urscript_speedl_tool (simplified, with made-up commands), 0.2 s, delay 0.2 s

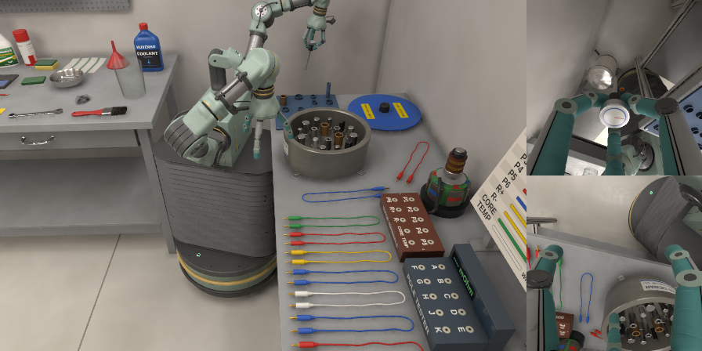R -13 673 1016, 0 100 0, 27 0 96, 142, tips 0 -82 147, 71 41 147, -71 41 147. L 207 708 1849, -19 98 3, 84 18 -52, 17, tips 0 18 144, 15 -8 144, -13 -7 143. Base. Camera 1707, -2 63 78, 100 2 0

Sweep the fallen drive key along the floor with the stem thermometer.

right: speedl(in_tool([0.000, 0.002, -0.001, 0.00, 0.00, 0.00]), a=5)
right: rq_move(0)
right: set_thumb([0.000, 0.000, 0.000])
right: set_index([0.000, 0.000, 0.000])
right: set_middle([0.000, 0.000, 0.000])
left: speedl(in_tool([0.082, -0.056, 0.150, 0.19, 0.00, 0.51]), a=5)
left: rq_move(251)
left: set_thumb([0.000, 0.000, 0.000])
left: set_index([0.000, 0.000, 0.000])
left: set_middle([0.000, 0.000, 0.000])
set_base([0.000, 0.000, 0.00])
